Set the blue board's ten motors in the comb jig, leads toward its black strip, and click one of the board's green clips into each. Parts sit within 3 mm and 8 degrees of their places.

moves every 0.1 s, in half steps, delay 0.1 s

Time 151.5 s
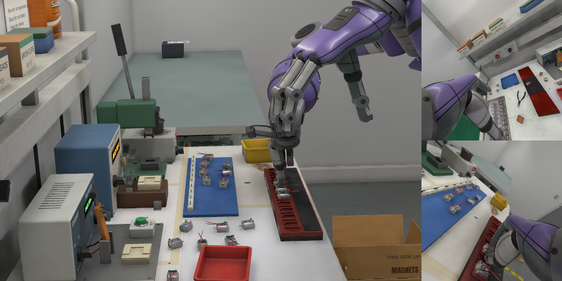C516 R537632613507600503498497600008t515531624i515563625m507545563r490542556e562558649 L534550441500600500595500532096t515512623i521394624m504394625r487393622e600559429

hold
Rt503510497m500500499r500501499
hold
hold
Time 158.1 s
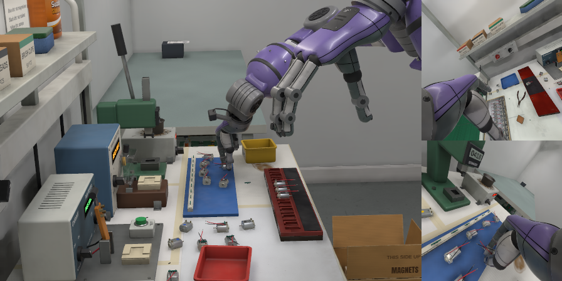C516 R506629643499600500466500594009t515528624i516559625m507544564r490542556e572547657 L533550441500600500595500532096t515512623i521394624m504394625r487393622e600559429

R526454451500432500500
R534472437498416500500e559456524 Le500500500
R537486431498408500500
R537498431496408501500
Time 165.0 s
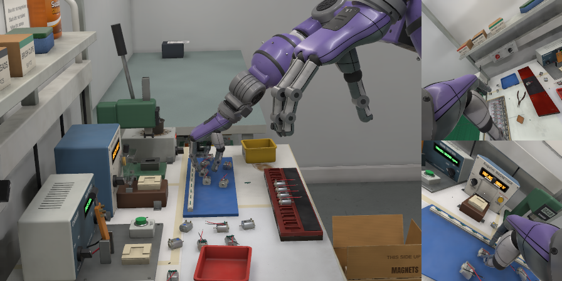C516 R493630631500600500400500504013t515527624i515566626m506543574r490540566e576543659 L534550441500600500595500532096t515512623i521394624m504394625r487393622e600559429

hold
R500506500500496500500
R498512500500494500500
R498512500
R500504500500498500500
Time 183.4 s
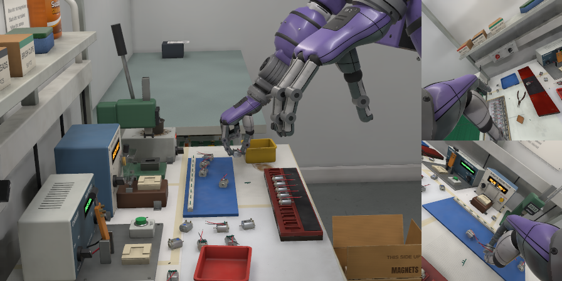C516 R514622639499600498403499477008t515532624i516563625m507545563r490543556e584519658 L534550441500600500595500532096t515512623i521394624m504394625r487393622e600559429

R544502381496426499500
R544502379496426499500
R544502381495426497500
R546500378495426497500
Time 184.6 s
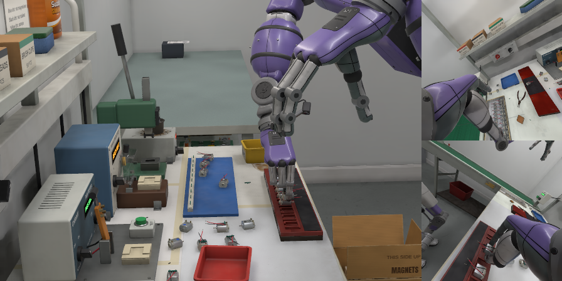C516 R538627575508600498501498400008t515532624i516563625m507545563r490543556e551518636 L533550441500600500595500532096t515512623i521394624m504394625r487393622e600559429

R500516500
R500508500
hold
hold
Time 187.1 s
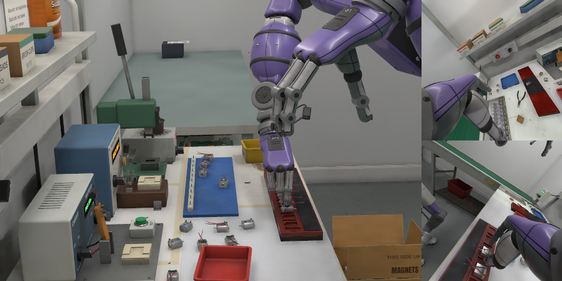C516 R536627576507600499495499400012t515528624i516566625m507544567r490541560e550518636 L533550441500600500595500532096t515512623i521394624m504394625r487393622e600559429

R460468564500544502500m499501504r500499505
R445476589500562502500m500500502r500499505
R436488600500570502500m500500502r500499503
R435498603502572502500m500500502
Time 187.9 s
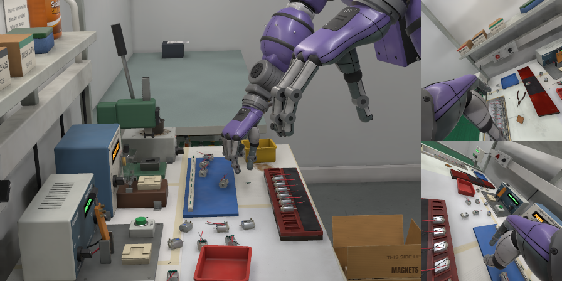C516 R514622610502600496421499439013t515528624i515566625m506544573r490540566e570516651 L533550441500600500595500532096t515512623i521394624m504394625r487393622e600559429

R433500605504574501500
R435502603504574501500
R433508603506574501500e474512490
R436516599506570501500e463516484
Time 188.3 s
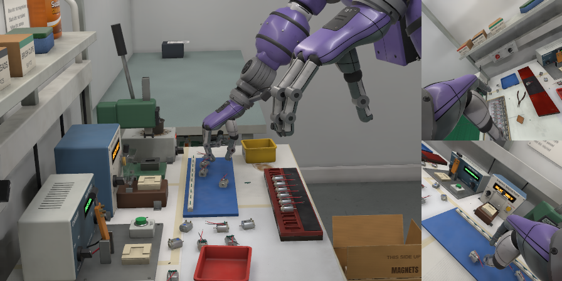C516 R500622632501600497401500487012t515528624i515566625m506543574r490540566e571518652 L534550441500600500595500532096t515512623i521394624m504394625r487393622e600559429

R449522578504556501500
R466526551502536502500
R482526523502518502500
R493524507
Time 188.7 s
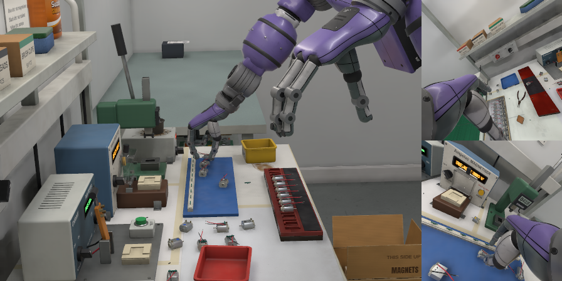C516 R491628646500600499403500522012t515528624i515566625m506543574r490540566e564524650 L533550441500600500595500532096t515512623i521394624m504394625r487393622e600559429

R498516500
R500510500
hold
hold
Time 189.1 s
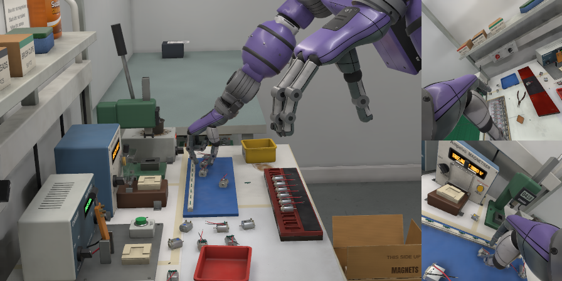C516 R491630646499600500403500523012t515528624i515566625m506543574r490540566e564527651 L534550441500600500595500532096t515512623i521394624m504394625r487393622e600559429

hold
R500508498500502500500
R500514498500506498500
hold
hold
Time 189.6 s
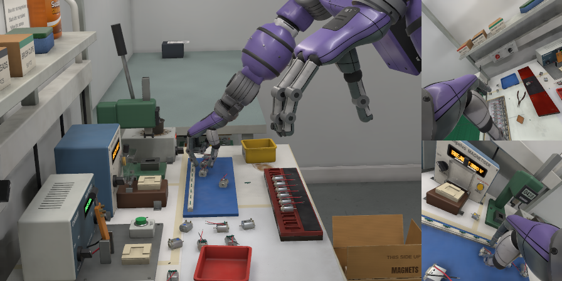C516 R491632646500600500403501525012t515528624i515566625m506543574r490540566e563528651 L533550441500600500595500532096t515512623i521394624m504394625r487393622e600559429

hold
hold
R500508500
R500516500
R502518502
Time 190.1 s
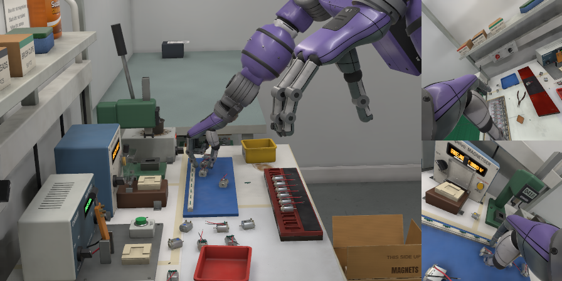C516 R491633646500600499403500525012t515528624i515566625m506543574r490540566e563528651 L534550441500600500595500532096t515512623i521394624m504394625r487393622e600559429

R504512499
R510506498
R513504496
R508506497
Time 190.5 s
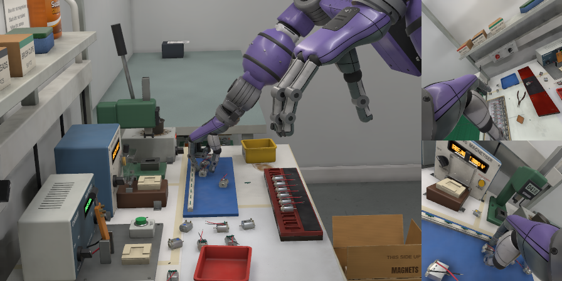C516 R492635646500600500403500525012t515528624i515566625m506543574r490540566e564531652 L533550441500600500595500532096t515512623i521394624m504394625r487393622e600559429

R496510501
R494510503
hold
hold
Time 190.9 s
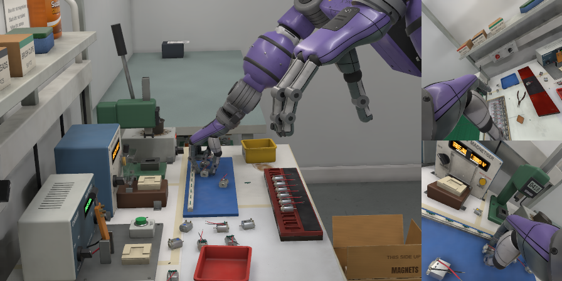C516 R492636646500600500403501525012t515528624i515566625m506543574r490540566e564533652 L533550441500600500595500532096t515512623i521394624m504394625r487393622e600559429

hold
Rt500505500i500496500
hold
Rt500505500i501496500
Rt500503499i500498499
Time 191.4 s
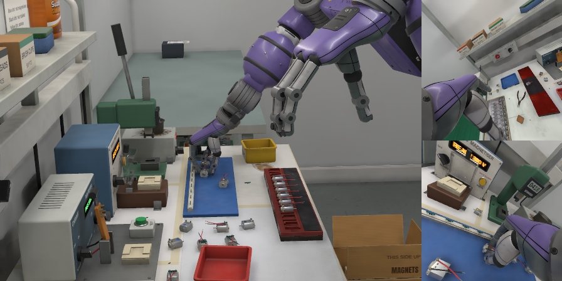C516 R492636646500600500403500525009t515530625i515564626m506543574r490540566e564533652 L534550441500600500595500532096t515512623i521394624m504394625r487393622e600559429

Rt501507498i501494498m500500499r500500499
Rt501511497i502489497m500500497r500500497
Rt501511497
Rt501511497m500500497r500500497
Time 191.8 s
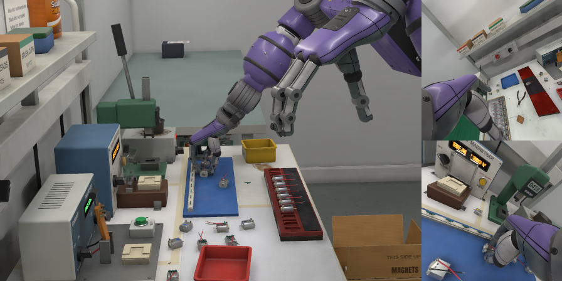C516 R492636646500600500403500525007t515531624i516563625m506544571r490540563e564533652 L533550441500600500595500532096t515512623i521394624m504394625r487393622e600559429

Ri501489497m500500497r500500497
Rm500500497
Rm500500497r500500497
R500498500
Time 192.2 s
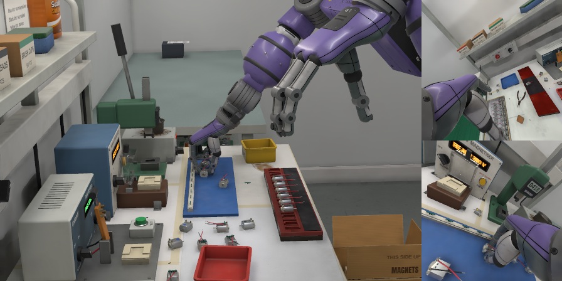C516 R492636646500600500403500525007t515531624i516563625m507544568r490540560e564533652 L533550441500600500595500532096t515512623i521394624m504394625r487393622e600559429

R500494500m500500497r500501497
R500488500
R500480500m500500497r500501498
R508464497502506500500
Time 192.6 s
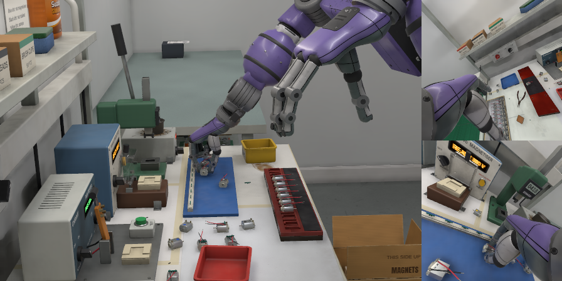C516 R492635646500600499403500525007t515531624i515563625m507544565r490541557e565532652 L533550441500600500595500532096t515512623i521394624m504394625r487393622e600559429

R519446493502516500500
R542442485502536500500m500501499r500502499e520444499
R571452477502560500500e522448498
R591470472504576499500e516472501
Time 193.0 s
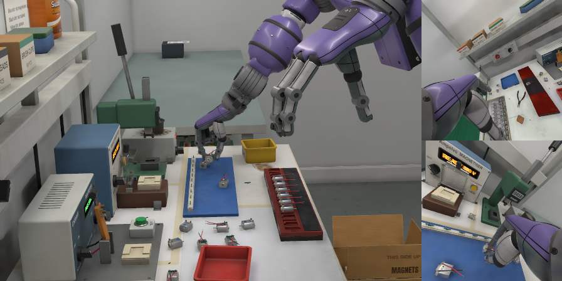C516 R500624643500600501412500548007t515531624i515563625m507545563r490543556e569520652 L534550441500600500595500532096t515512623i521394624m504394625r487393622e600559429

R594488469506580497500e507500505
R596498469506580497500e499524506
R594502469503578495500e497542509
R594504469503580495500
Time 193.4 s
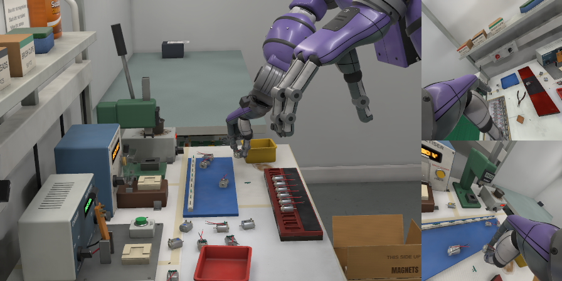C516 R520622637502600503452498588008t515531624i515563625m507545563r490544555e570523653 L533550441500600500595500532096t515512623i521394624m504394625r487393622e600559429

R594512469503580495500
R583520477503570495500e537632528
R562524483501552496500e549640522
R535526490501528496500e538610508
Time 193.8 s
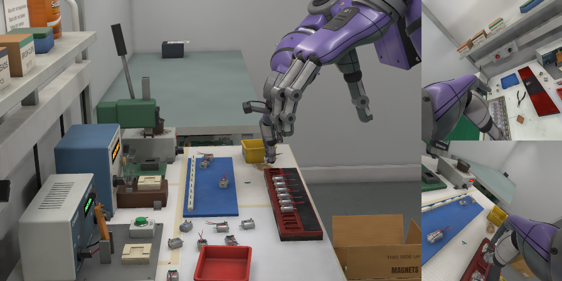C516 R536625632505600502497498600008t515531624i515563625m507545563r490544555e576546658 L533550441500600500595500532096t515512623i521394624m504394625r487393622e600559429

R516528497502512498500e524574500
R504526499e513548496
R500516500
R500508500
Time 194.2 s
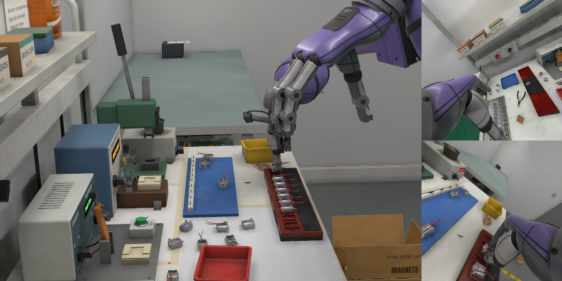C516 R538629631506600503503497600008t515531624i515563625m507545563r490544555e579557658 L533550441500600500595500532096t515512623i521394624m504394625r487393622e600559429

hold
hold
hold
R500504500502498498500
R500510500502496498500
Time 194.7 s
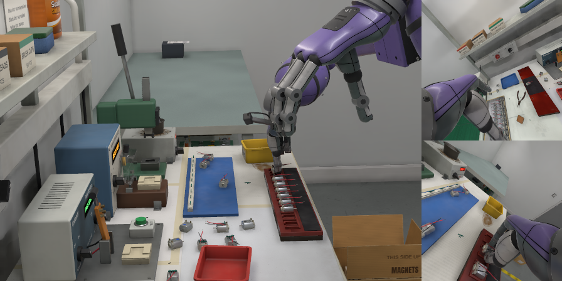C516 R538630632506600503502497600008t515531624i515563625m507545563r490544555e579558658 L533550441500600500595500532096t515512623i521394624m504394625r487393622e600559429

R500512500
R500510500
R498506498
R496502499
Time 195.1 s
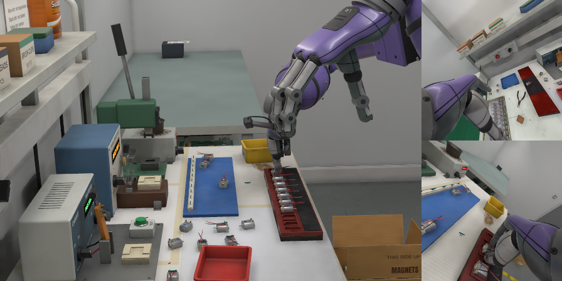C516 R538632632507600504501496600007t515531624i515563625m507545563r490544555e580561657 L534550441500600500595500532096t515512623i521394624m504394625r487393622e600559429

R496502501
R498504500
hold
hold
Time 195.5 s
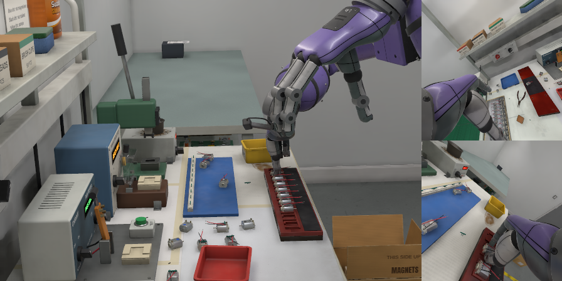C516 R537633632507600504501496600007t515531624i515563625m507545563r490544555e580562657 L534550441500600500595500532096t515512623i521394624m504394625r487393622e600559429

hold
R498502502t501506499i501495499
R499500504t501500500i500499500
Rt500499500i500501500
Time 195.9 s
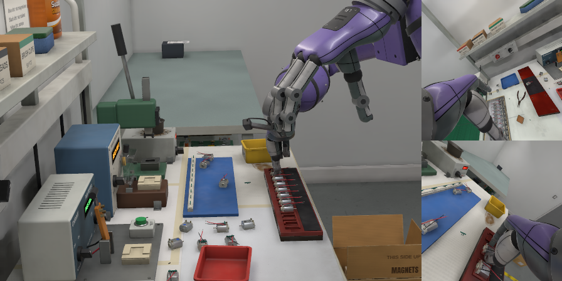C516 R537633632507600504501496600008t515531625i515563625m507545563r490544555e580562657 L534550441500600500595500532096t515512623i521394624m504394625r487393622e600559429

Rt500499500i500502500
R500494500t500499500i500502500
R500488500t501498500i500502500
R500480500
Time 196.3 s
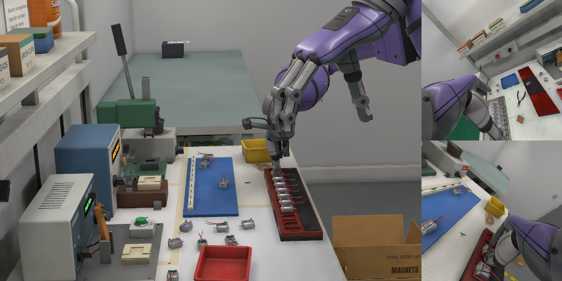C516 R537632632507600504501496600011t515529625i515565626m507545563r490544555e580560658 L533550441500600500595500532096t515512623i521394624m504394625r487393622e600559429

R498474502500498500500t500499500m500499505r500498504
R488466510500490500500m500498507r500497506
R471464521500480500500m500499508r500498507
R443468536498460502500r500499506e450340482
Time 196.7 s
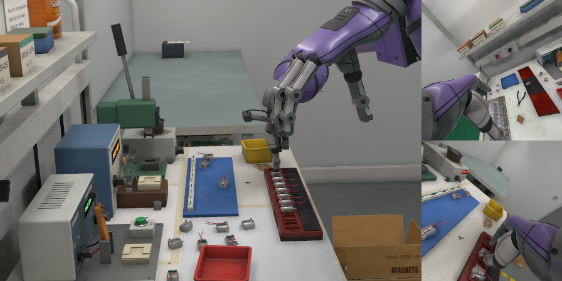C516 R536627633507600504498496600012t515528625i515566626m507543567r490541559e578553658 L534550441500600500595500532096t515512623i521394624m504394625r487393622e600559429

R420476551496444503500m499501504e463348474
R408484565494438503500r500500503
R410494567494438503500
R406494567497434505500m500500501
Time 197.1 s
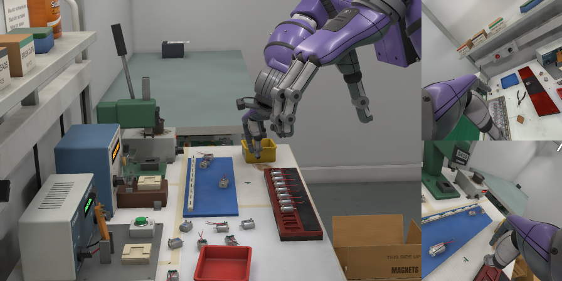C516 R519622644504600504459498591013t515528625i515566626m506543573r490540566e571523654 L533550441500600500595500532096t515512623i521394624m504394625r487393622e600559429

R406500565496434503500
R404508566494434503500e493502497
R411516562494438503500
R431522549496452503500
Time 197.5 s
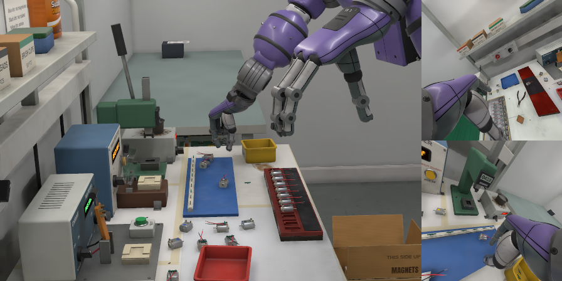C516 R502622656502600502426500567013t515528625i515566626m506543574r490541566e571521653 L534550441500600500595500532096t515512623i521394624m504394625r487393622e600559429

R455526532498468502500
R478528516498484502500
R493528507
R498520502
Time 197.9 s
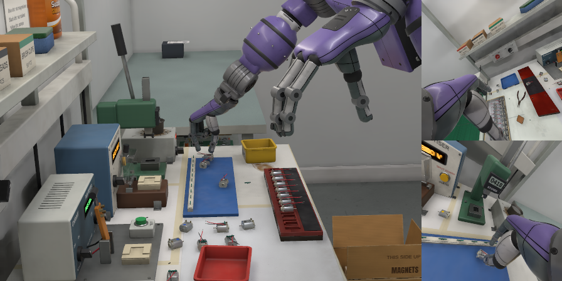C516 R491628663500600500411501546013t515528625i515566626m506543574r490541566e568529653 L533550441500600500595500532096t515512623i521394624m504394625r487393622e600559429

R500512500
R500506500
hold
hold
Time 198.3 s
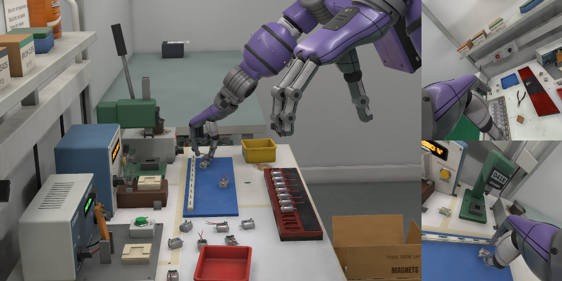C516 R491630663500600500411500546013t515528625i515566626m506543574r490541566e568531654 L533550441500600500595500532096t515512623i521394624m504394625r487393622e600559429

hold
R500506502
R502512502502498500500
R502510502
R500504500500500500500
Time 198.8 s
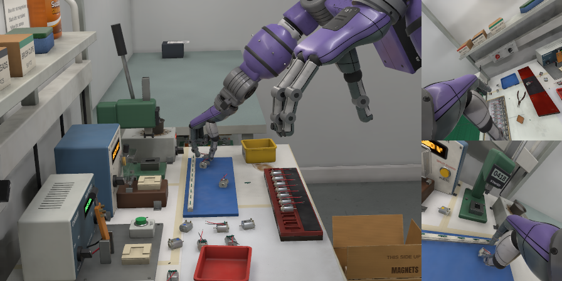C516 R491631663500600500411500546013t515528625i515566626m506543574r490541566e569532655 L533550441500600500595500532096t515512623i521394624m504394625r487393622e600559429

hold
hold
R500514500
R500524500
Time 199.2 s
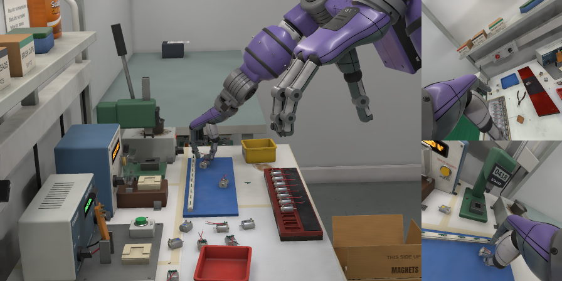C516 R491631663500600500411500546013t515528625i515566626m506543574r490541566e569533655 L533550441500600500595500532096t515512623i521394624m504394625r487393622e600559429

R502526502e501526506
R500516500e498514502
R500510500
R500504500
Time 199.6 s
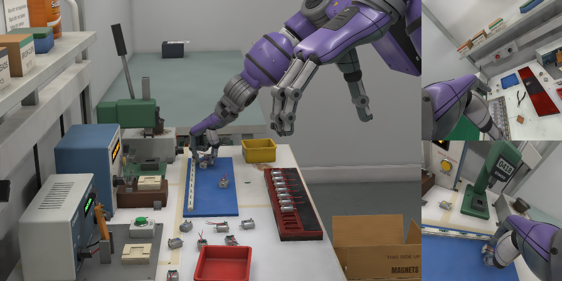C516 R491636663500600500411500546013t515528625i515566626m506543574r490541566e569538655 L533550441500600500595500532096t515512623i521394624m504394625r487393622e600559429

hold
hold
Rt500504500i500497500
Rt500506500i500494500
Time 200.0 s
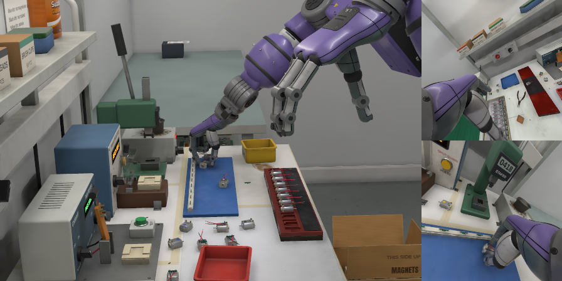C516 R491636663500600500411500546012t515528625i515566626m506543574r490541566e569538655 L534550441500600500595500532096t515512623i521394624m504394625r487393622e600559429

Rt500506500
Rt500502499i500497499
Rt501507498i501494498m500500499r500500499
Rt501511496i502490496m500500497r500500497
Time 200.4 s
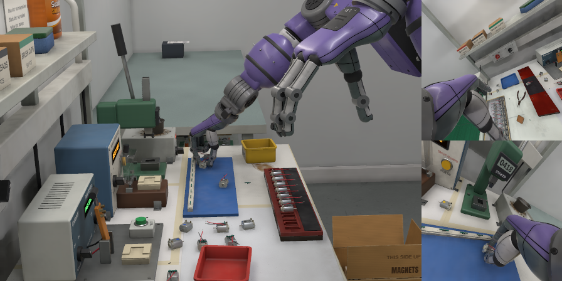C516 R491636663500600500411500546008t515531625i515563626m506543574r490541566e569538655 L533550441500600500595500532096t515512623i521394624m504394625r487393622e600559429

Rt501513496i502488496
Rm500500497r500500497
Rm500500497r500500497
Rm500500497r500500497
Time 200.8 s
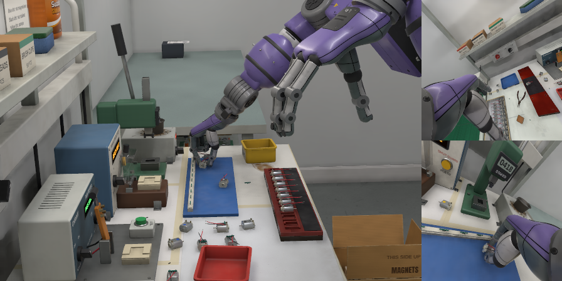C516 R491636663500600500411500546007t515532624i516563625m506544570r490541563e569538655 L534550441500600500595500532096t515512623i521394624m504394625r487393622e600559429

hold
Rm500500497r500501497
R500496500
R500492500m500500497r500501497
R500482498
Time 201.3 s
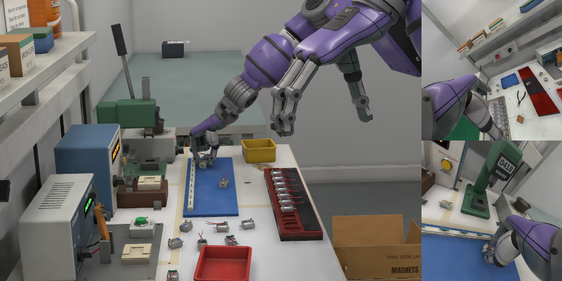C516 R491636663500600500411500546007t515532624i516563625m506544566r490541558e569538655 L533550441500600500595500532096t515512623i521394624m504394625r487393622e600559429

R502472498500502500500m500501498r500501498e508478501
R514454489500512500500e506448497
R539444479502526498500
R575446466504550497500
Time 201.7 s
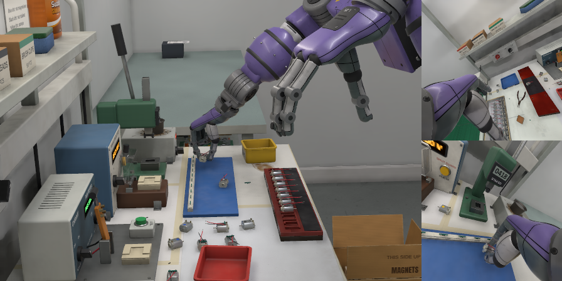C516 R493629662500600500414500551007t515532624i516563625m506545564r490543556e570528655 L533550441500600500595500532096t515512623i521394624m504394625r487393622e600559429

R605460451504572497500
R620480442504582497500
R623494440503584495500e502492498
R622508442503584491500
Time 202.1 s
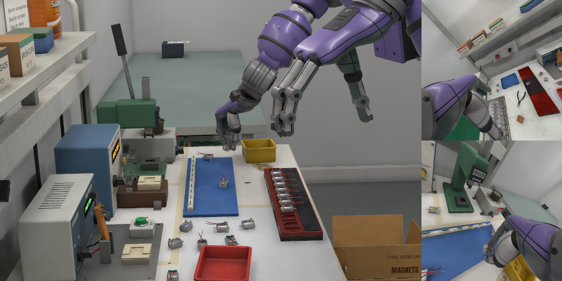C516 R511622653501600502442499582007t515532624i516563625m506545564r490543556e573520654 L534550441500600500595500532096t515512623i521394624m504394625r487393622e600559429

R616516443503580491500
R592520456503562493500
R560524471501540496500
R532528484499522496500
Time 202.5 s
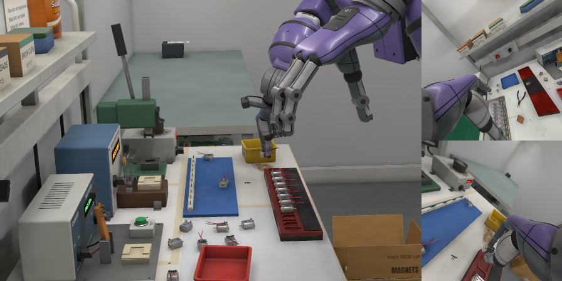C516 R535625642506600502495498600007t515532624i516563625m506545564r490543556e573529656 L534550441500600500595500532096t515512623i521394624m504394625r487393622e600559429

R509528494
R502522500
R500512500
R500504500
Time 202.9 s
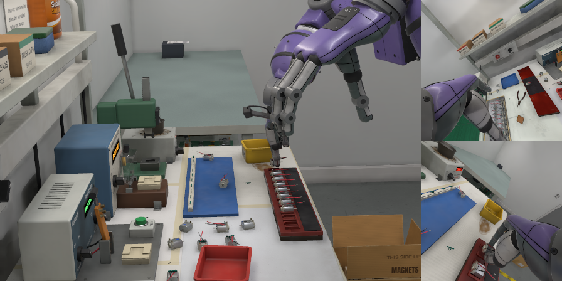C516 R538629641507600501501499600007t515532624i516563625m506545564r490543556e574535657 L533550441500600500595500532096t515512623i521394624m504394625r487393622e600559429

hold
hold
R500506500502502498500
R500510500
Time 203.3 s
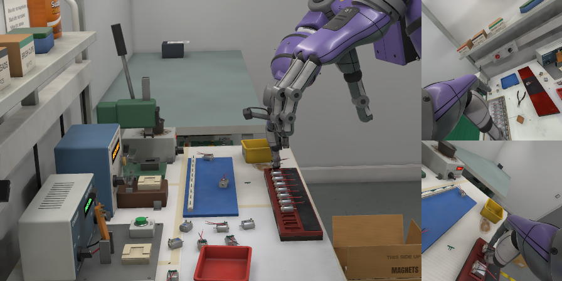C516 R538630641507600501501498600007t515532624i516563625m506545564r490543556e574537658 L534550441500600500595500532096t515512623i521394624m504394625r487393622e600559429

R500512500502502498500
R498510500
R498506500
R496504501
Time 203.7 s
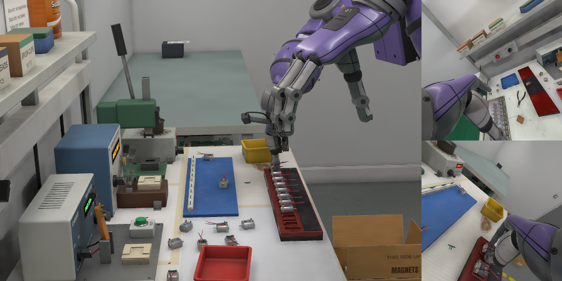C516 R538632641508600502502498600007t515532624i516563625m506545564r490543556e575541658 L533550441500600500595500532096t515512623i521394624m504394625r487393622e600559429

R496504501
R498504500
Rt503512497i501489497m500500499
R500502500
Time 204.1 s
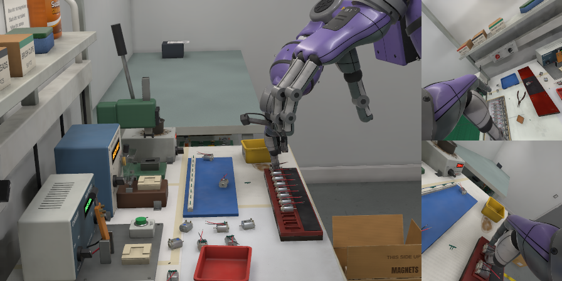C516 R537633641508600502502498600007t515532624i516563625m506545564r490543556e575542658 L534550441500600500595500532096t515512623i521394624m504394625r487393622e600559429

hold
hold
Rt501506499i501494499
R498500502t499500500i500499500
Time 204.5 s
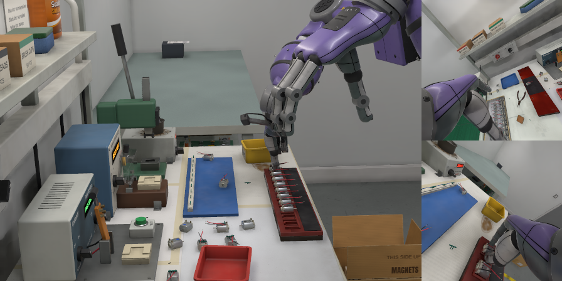C516 R537633641508600502502498600007t515532624i515563625m506545563r490543556e575542658 L534550441500600500595500532096t515512623i521394624m504394625r487393622e600559429

Rt500499500i500501500
R500500502t500498500i500501500
R500494500t501498500i500502500
R500488500
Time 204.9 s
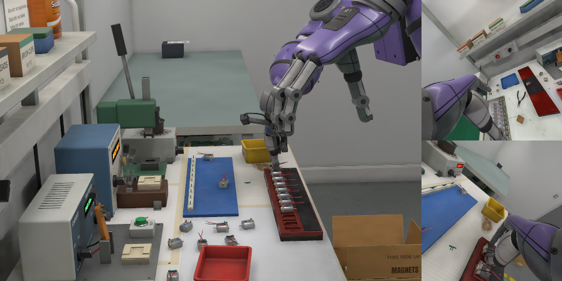C516 R537632641508600502502498600011t514529625i515565626m506545563r490543556e575541658 L534550441500600500595500532096t515512623i521394624m504394625r487393622e600559429

R500480500t501498500m500500501
R500474500500498500500m500500502r500498505
R487466498500488500500m500499507r500497506
R471462497500476500500m500499505r500498507
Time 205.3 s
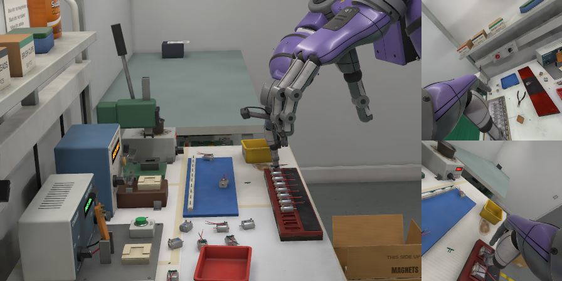C516 R536627641508600503499498600013t515528625i515566626m506544566r490540560e573534657 L534550441500600500595500532096t515512623i521394624m504394625r487393622e600559429

R444468494498454502500m500498505r500500505
R423476491499434504500m500499504r500500504
R413486489497424505500e490466488
R411494489496422503500m500500502r500500501
